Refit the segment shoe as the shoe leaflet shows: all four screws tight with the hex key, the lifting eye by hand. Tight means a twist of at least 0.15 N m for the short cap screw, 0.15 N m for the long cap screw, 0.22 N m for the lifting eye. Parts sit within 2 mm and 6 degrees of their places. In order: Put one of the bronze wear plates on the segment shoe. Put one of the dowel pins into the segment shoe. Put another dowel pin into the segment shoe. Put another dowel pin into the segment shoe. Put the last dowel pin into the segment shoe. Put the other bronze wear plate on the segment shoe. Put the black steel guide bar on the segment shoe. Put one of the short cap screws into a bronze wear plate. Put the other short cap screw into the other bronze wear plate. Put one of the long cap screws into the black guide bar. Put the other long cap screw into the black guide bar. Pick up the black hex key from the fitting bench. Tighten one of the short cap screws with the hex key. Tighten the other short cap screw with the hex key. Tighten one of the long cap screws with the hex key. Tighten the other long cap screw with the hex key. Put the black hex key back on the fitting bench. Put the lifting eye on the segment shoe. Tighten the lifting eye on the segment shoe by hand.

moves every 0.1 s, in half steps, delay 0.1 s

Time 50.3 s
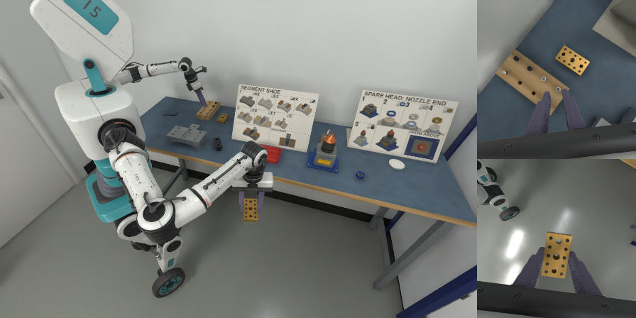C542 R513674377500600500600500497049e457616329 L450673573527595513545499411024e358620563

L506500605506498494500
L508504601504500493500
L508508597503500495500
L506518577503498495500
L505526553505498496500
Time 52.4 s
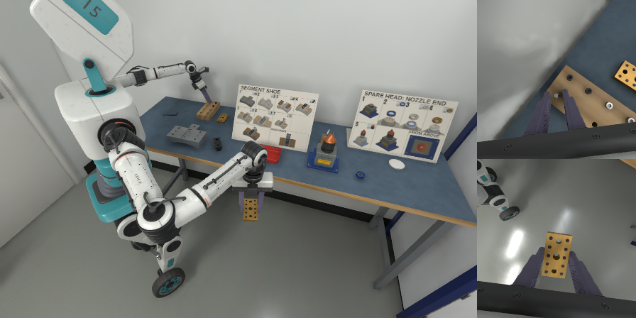C542 R513674377500600500600500497049e457616329 L453686608533593517546500411024e364624561

hold
hold
hold
hold
hold
hold
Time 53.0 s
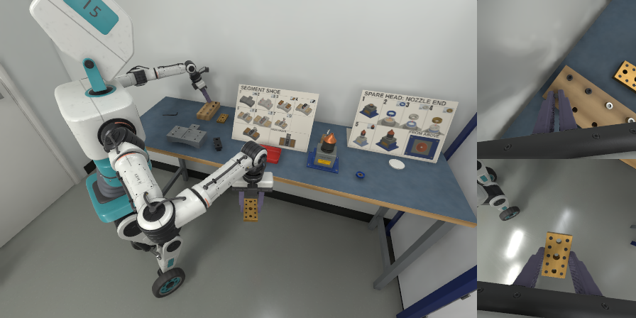C542 R513674377500600500600500497049e457616329 L453686608533593517546500411008e364624561

hold
L500478500
L499458494
L490450468500502500500
L482456437500506500500
L483470414498508499500
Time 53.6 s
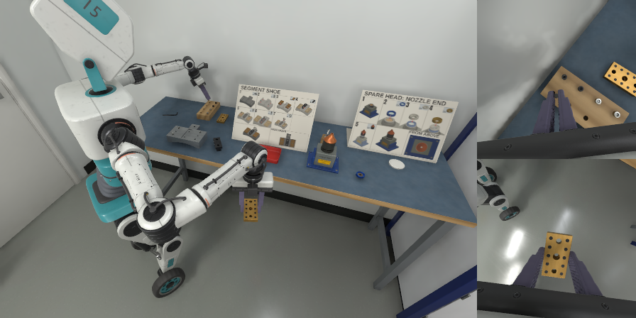C542 R513674377500600500600500497049e457616329 L452678603534593518545501411008e361622562

L488484398497508501500
L489494392499508502500
L490498390499508502500e479498503
L492498391497508501500
L492498391497508501500
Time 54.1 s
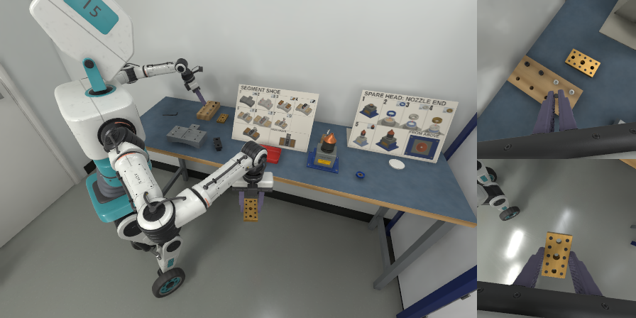C542 R513674377500600500600500497049e457616329 L449674575535592516539501408008e351622564

L493500390497508501500
L493498390497508501500
L492498391499508502500
L492500391499508502500
L494500393499508502500e535500493
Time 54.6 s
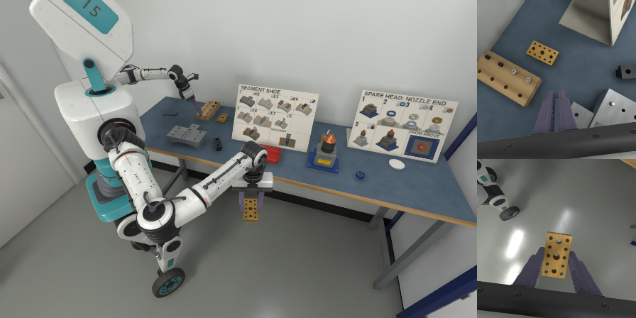C542 R513674377500600500600500497049e457616329 L447673546536593513532500405008e352623564

L494498393499508502500e540498492
L492496391498508499500
L492498391498508499500
L493504394499508502500
L493508401499508502500
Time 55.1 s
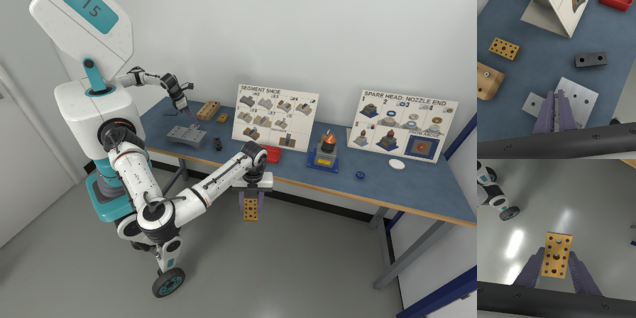C542 R513674377500600500600500497049e457616329 L445673519537592510526500403008e364624561

L495518421500508500500
L496524446498508499500
L496518472
L499506490
L501500498500502500500
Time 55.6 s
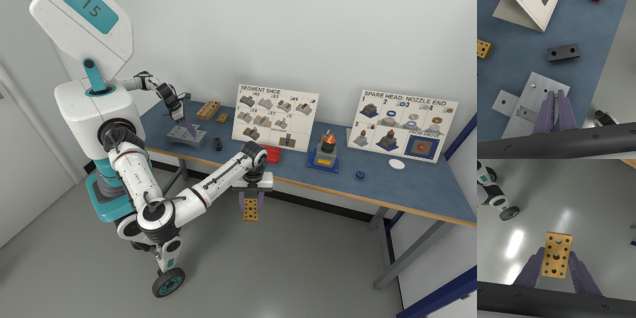C542 R513674377500600500600500497049e457616329 L444677500537593507520500402008e375628555

hold
L499500502
hold
hold
L498510499
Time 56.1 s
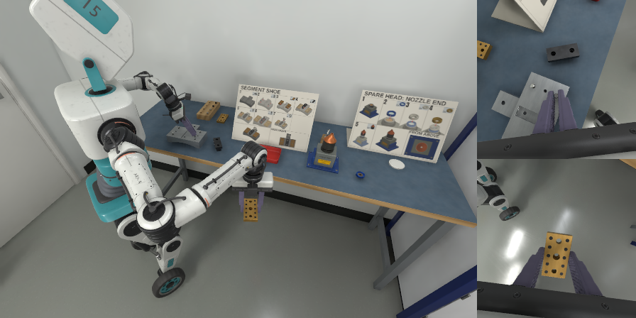C542 R513674377500600500600500497049e457616329 L444677500537593507519500402008e375628555

L497520501
L499522502
L500516500
L500508500
hold
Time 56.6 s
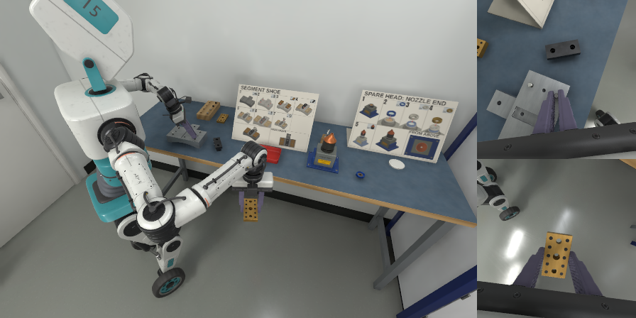C542 R513674377500600500600500497049e457616329 L444681500537593507519500402008e374630555

hold
L499504502
L500510500e499498502
L500512500
L500508500
hold
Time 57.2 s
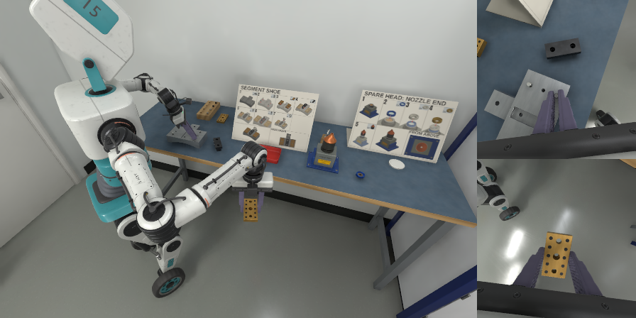C542 R513674377500600500600500497049e457616329 L444683500537593507519500402008e374631555

hold
hold
L500500500500500500516
hold
hold
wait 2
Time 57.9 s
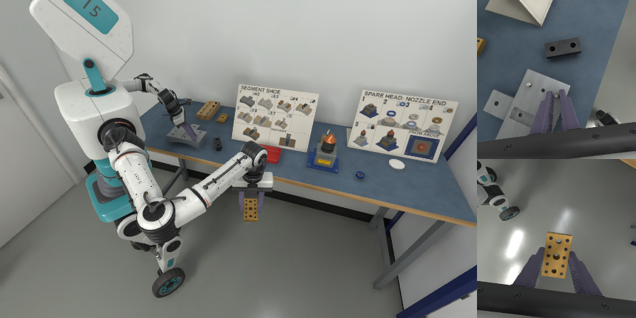C542 R513674377500600500600500497049e457616329 L444684500537593507519500402024e374631555

hold
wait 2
R486496527500502500500 L493484500
R470496556500506500500 L483466501500498500500
R458494580500506500500 L471448513500494500500
R453494591500504500500 L462440528500488500500
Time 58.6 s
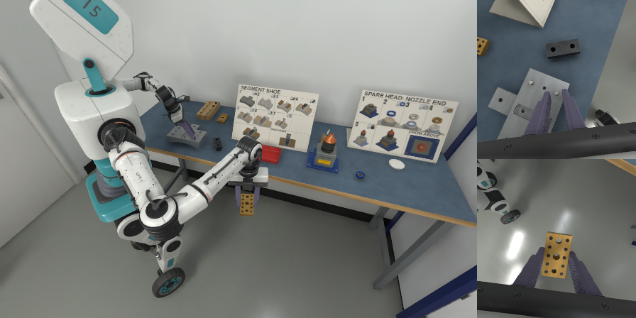C542 R509674385500600500600500494049e458615329 L441679500537593508520500402024e374629556

R452494597500506500500 L454438544500486500500
R448496599502506501500 L448442557502486501500
R448496599502506501500 L447444563502488501500
R448494599502506501500e552464560 L446446565500488500500
R449494600502506501500e552458568 L444446567500486500500
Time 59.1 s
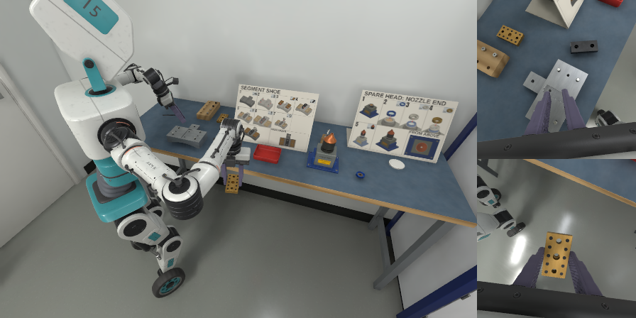C542 R495674412500600500599500488049e469608339 L428662514536592512532500405024e361621562

R450494599500506500500 L446448568501486498500
R451494599500506500500 L447448566503486499500
R449494600502504501500 L447448566502486501500
R450496599502504501500 L447448566500486500500e416472499
R451496599502506501500 L446448568501486498500
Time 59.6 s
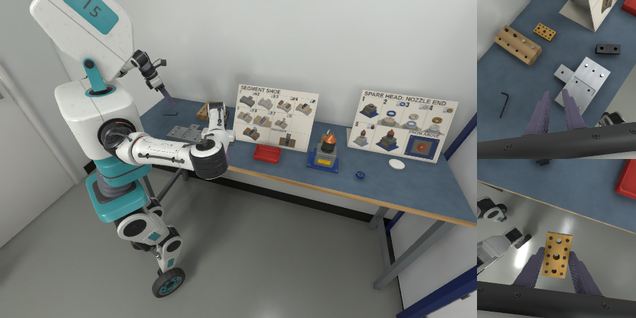C542 R481674439500600499599500483049e484598362 L413648532535592518544500410024e338614566

R449494600503506499500 L446448568501486498500
R450494599503506499500e511476611 L447448566501486498500
R450494599503506499500e502480614 L448450564501486498500
R450494599500506500500e496486613 L451452564503486499500
R451494599500506500500e488490610 L457460554503488499500
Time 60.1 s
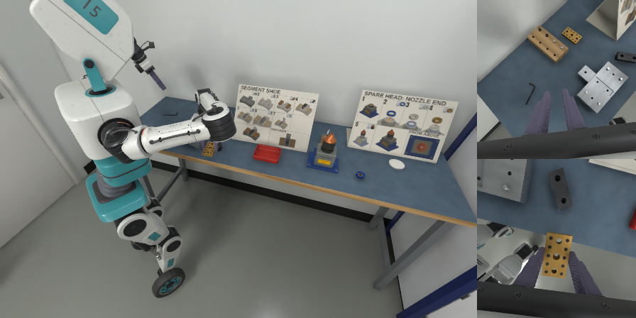C542 R467673466500600499597500478049e489592393 L399633551535591523556499417024e317609562

R452494600503506499500e480492605 L469468539501488498500
R450496599503506499500e473498601 L482482522
R450496599503506499500e467504599
R452500597502506501500e460506595
R455506592502504501500e455506587
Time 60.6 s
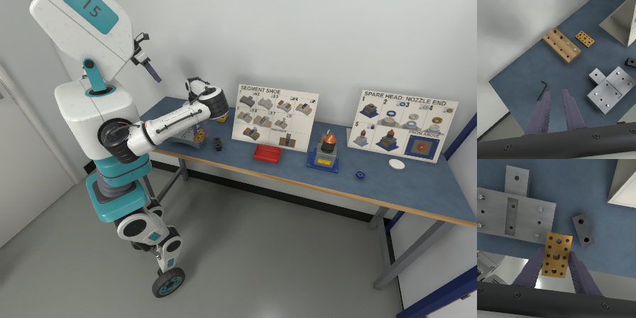C542 R453673493500600499596500472049e482591423 L393628558534591526561500421024e310608560

R466516573503504499500
R477522552501506498500 L500500500
R490516524
R500502507
hold
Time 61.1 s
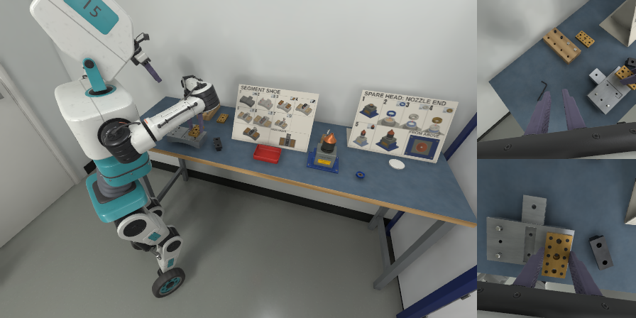C542 R446678508500600499595500468049e473595440 L393628558534591526561500421024e310608560

hold
R500496500
hold
R500502500
R500514500
R501520498
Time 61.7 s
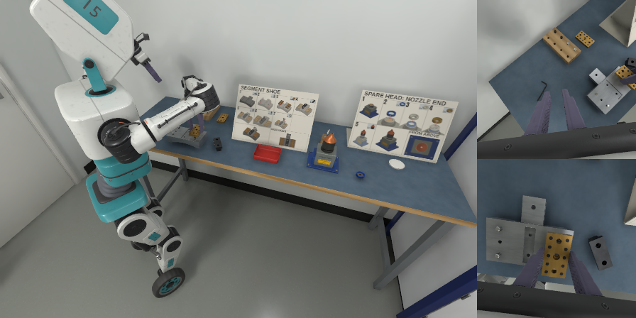C542 R446678508500600500595500468049e473595440 L393628558534591526561500421024e310608560

R501516498
R500506500
R500500500
hold
hold
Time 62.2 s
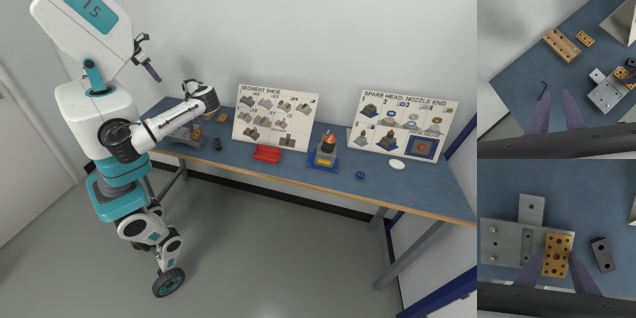C542 R446682508500600500595500468049e473597440 L393628558534591526561500421024e310608560

R500502500
R500508500
R500508500
R500506500
hold
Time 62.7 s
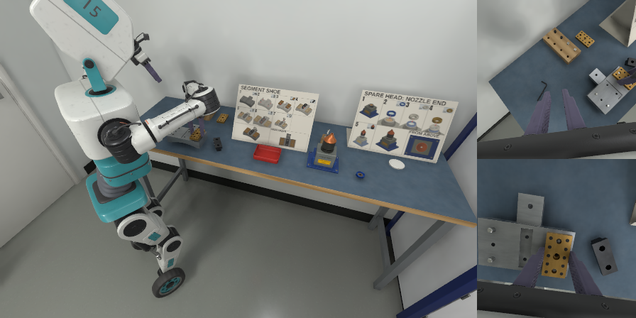C542 R446684508500600499595500468049e473599441 L393628558534591526561500421024e310608560

hold
hold
R498500499500500500514
hold
hold
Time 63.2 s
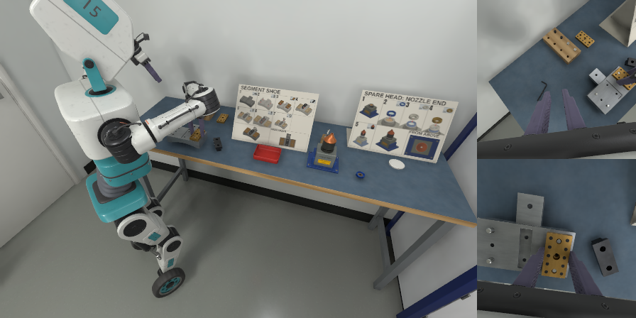C542 R446684508500600500595500468049e473599441 L393628558534591526561500421024e310608560

R500500500
hold
hold
R500482500 L522512502497492501540
R502462497501502498500 L546526505493486503540
R514446481505508496500e511458471 L567536509492484505540
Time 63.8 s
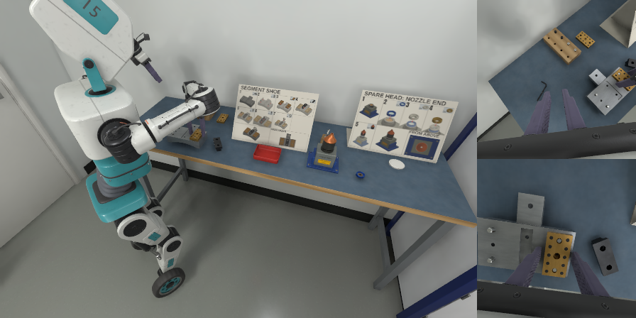C542 R446683508500600500595500468063e473598440 L395629558533591526563499422024e312608561

R524436461506512494500 L579542509493484503540
R534436441507514493500 L585546508496484502540
R543444428507514493500 L586546509496484502540
R547450421507516493500e528460409 L588546510493484503524e582508504
R548452419507516493500e521462405 L588548510493484503500
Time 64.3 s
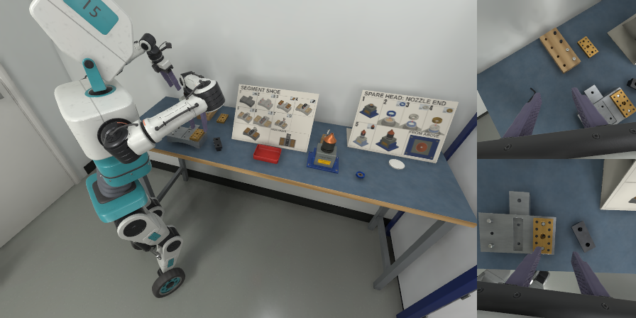C542 R453667496506600506591497458063e480586425 L416640560526594524574497433064e335611566

R548454419507514493500 L587546512496484502500
R548456419507514493500 L586546509496484502500
R548456419507516493500 L588546510497484501500
R549456417507516493500 L588546510497484501500
R548456419506516494500e494498393 L587546512496484502500
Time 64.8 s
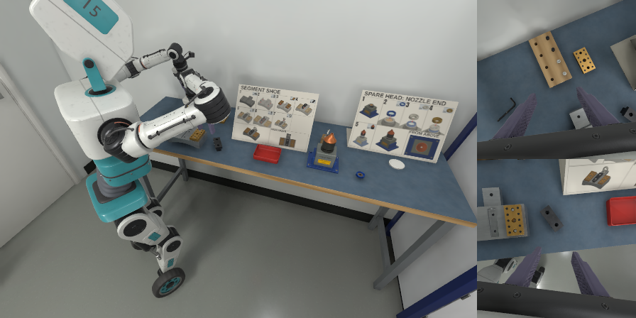C542 R466654474515598513583494445063e484580396 L440653563518596522584497445084e359614564

R548454419506516494500e487502393 L587546512496484502500
R548454419509514494500e482516392 L587548512499484502500
R549456417509514494500e478526395 L588548510499484502500
R549456417509514494500e472532405 L585548511499484502500
R548454419509516494500e469538410 L578550511497484501500
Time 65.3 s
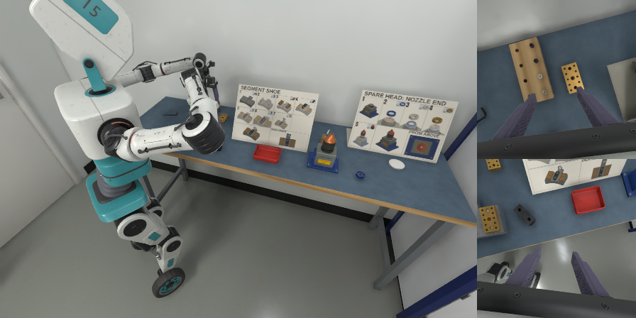C542 R479641451523595519574495433063e481583365 L464667566511597521591499459084e383617553

R548454419509516494500e466544418 L559550508497484501500
R546456422509514494500 L537542504500484500500
R540464435510514495500 L518524504
R532472452509514496500 L507508504501496498500
R517484473504510498500
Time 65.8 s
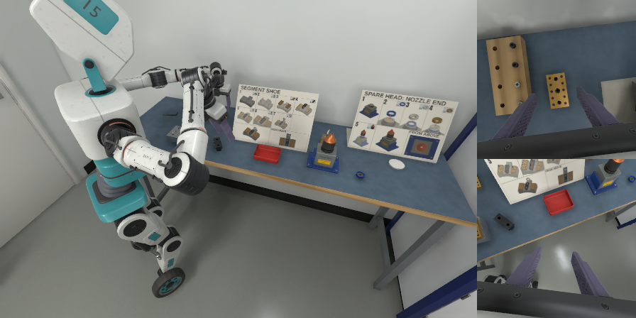C542 R492630431531591526564499423063e471596344 L477678567506598520596500472084e400617537

R505494492 L502500501500500500500
hold
hold
L500516500500500500484
L500534500
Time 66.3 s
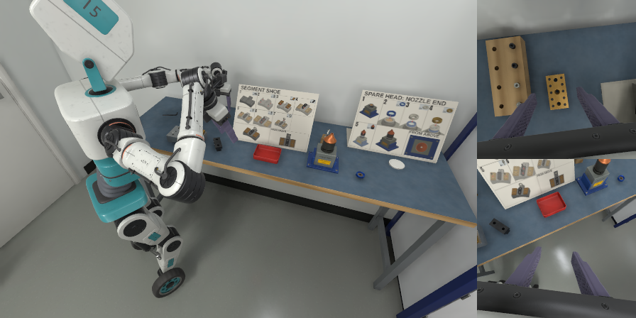C542 R494628427533591526561500421063e470598342 L477679567506598520596500472084e400617536

L500548500500502500500
L500552500
L500548500
L501538498
L501526498
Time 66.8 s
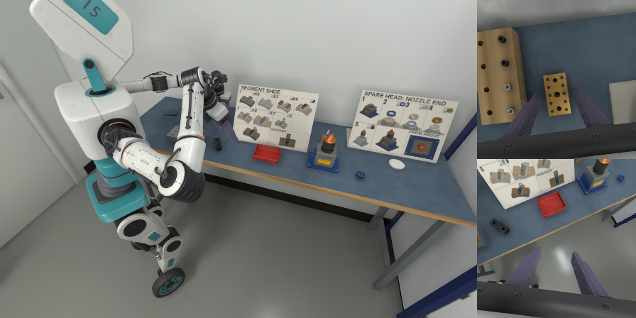C542 R494628427533591526561500421063e470598342 L477690567506598520596500472068e400623535

L500518500
hold
hold
hold
hold
L499500502500500500460
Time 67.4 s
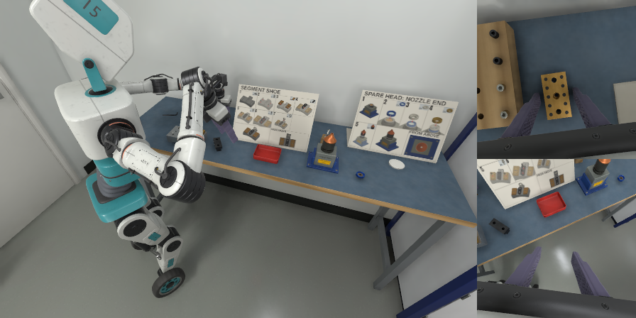C542 R494628427533591526561500421063e470598342 L477695567506598520596500472068e401625534

L500500500500500500460
L500500500500500500460
hold
L500500500500500500460
L500500500500500500490
L500500500500500500490
L500500500500500500490
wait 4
L500492500
L497480498
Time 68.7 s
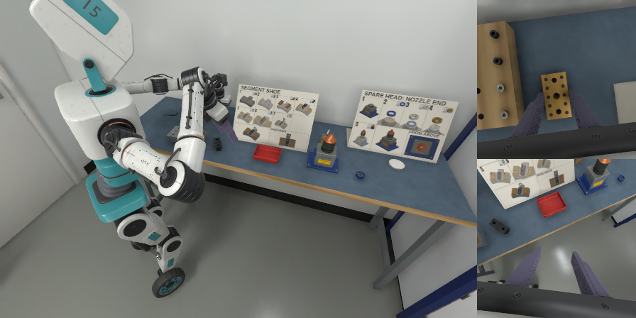C542 R494628427533591526561500421063e470598342 L477695567506598520596500472050e401625534

L486450484
L470428469e454480556
L449430457
L431446448500502500500
L422462440
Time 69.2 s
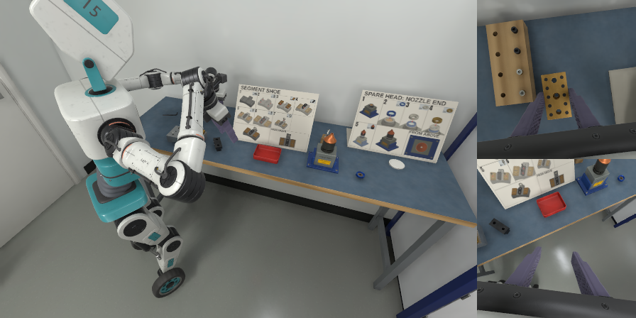C542 R494628427533591526561500421063e470598342 L469681560506598521596500471050e391622545

L415472436
L414480435e444508533
L415482436499502502500e445494532
L414488435e449480529
L414488435e453468527
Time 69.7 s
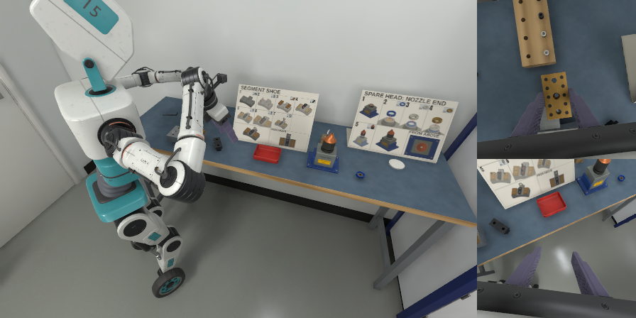C542 R494628427533591526561500421063e470598342 L446676543507597521595499469050e374624557

L414488435e461466521
L415488433498502503500e466468517
L415492433e470476514
L417498437e478474510
L432512451499500502500e485484505
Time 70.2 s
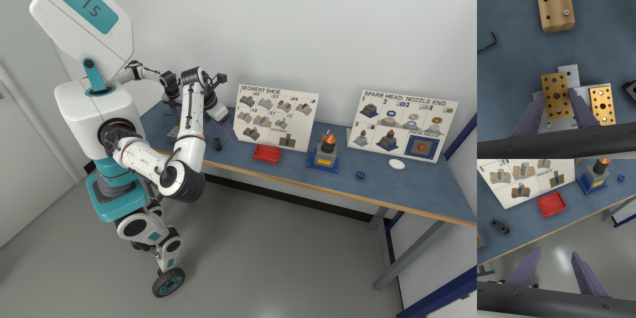C542 R494628427533591526561500421063e470598342 L425674527507598520595499468050e363616562

L452520463e491496504
L473516479
hold
hold
hold
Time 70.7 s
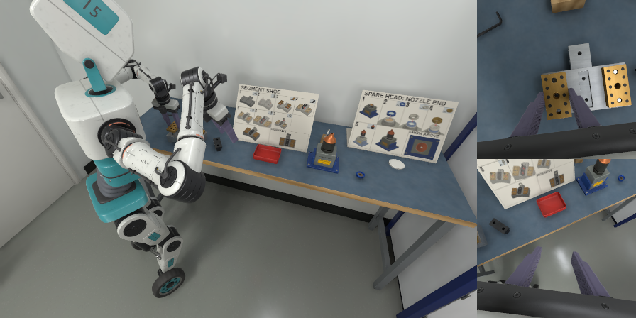C542 R494628427533591526561500421063e470598342 L414677519507598520595500468050e361615563

L501506498
L501516498
L501518498
L501512498
L501504498
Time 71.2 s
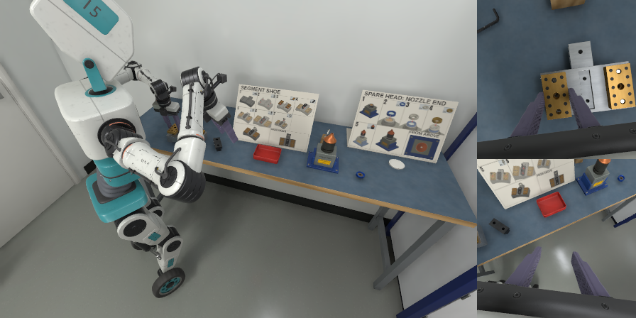C542 R494628427533591526561500421063e470598342 L414681519506598520595500468050e361617563

hold
hold
L500502500
L500508500
L500508500
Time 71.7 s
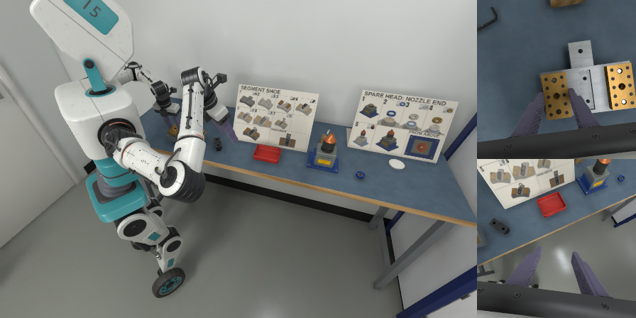C542 R494628427533591526561500421063e470598342 L414682518506598520595500468050e361618563

L500504500
L500502500
hold
hold
L500500500500500500514
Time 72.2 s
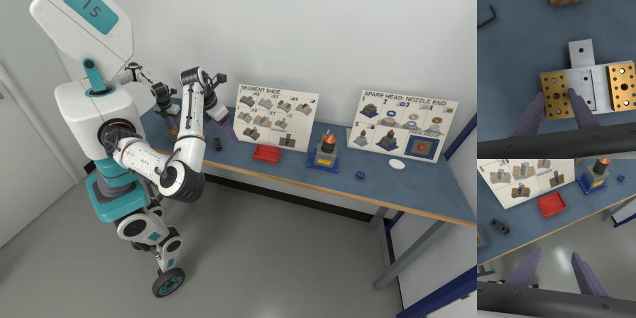C542 R494628427533591526561500421063e470598342 L414684519507598520595500468050e361619563

hold
hold
hold
hold
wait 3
L498482496500500500516
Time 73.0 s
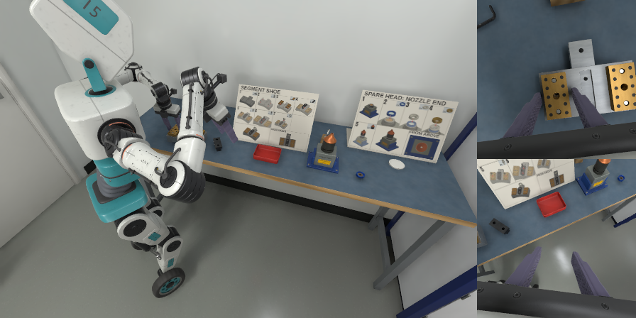C542 R494628427533591526561500421063e470598342 L414684519507598520595500468064e361619563

L501464491
L523456481496492500500
L548458476494484499500
L571470473493480500500
L584482470491480499500
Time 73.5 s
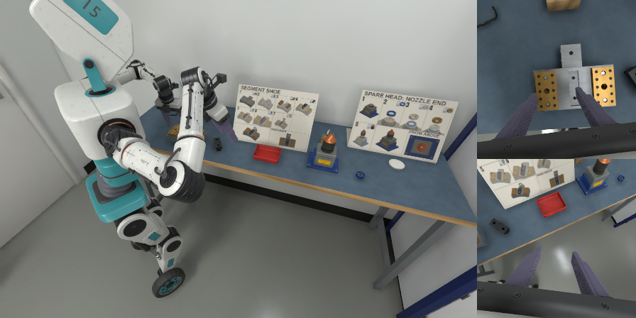C542 R494628427533591526561500421063e470598342 L421674514506598517597499476080e367615561

L591492472491480499500
L591496474491480499500
L592498473492480497500e560496460
L592498473492480497500e562492454
L592500473492480497500
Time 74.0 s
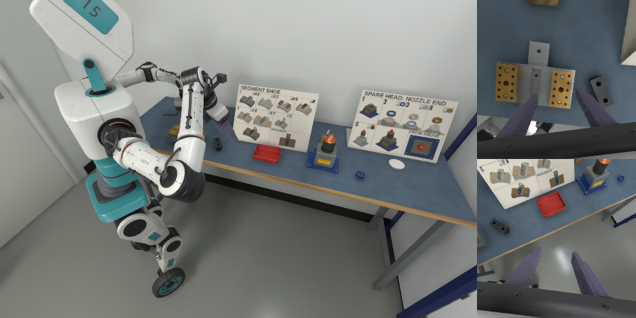C542 R494628427533591526561500421063e470598342 L446672506502600510600498496080e386614550

L591502474494480499500
L591504474494480499500
L586508476492480497500
L568520481491480499500
L545526488494482499500
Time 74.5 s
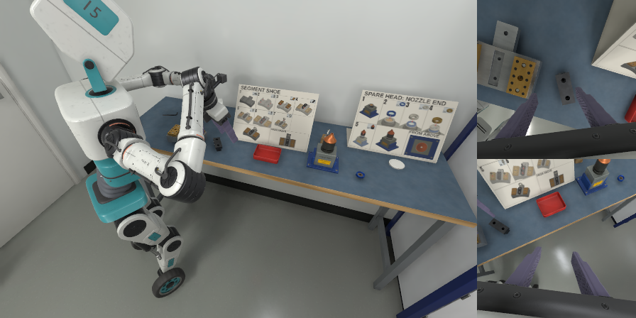C542 R494628427533591526561500421063e470598342 L469673499500600502599500515080e402614534

L524518496497490498500
hold
L502502501501500498500
hold
L500504500500500500478
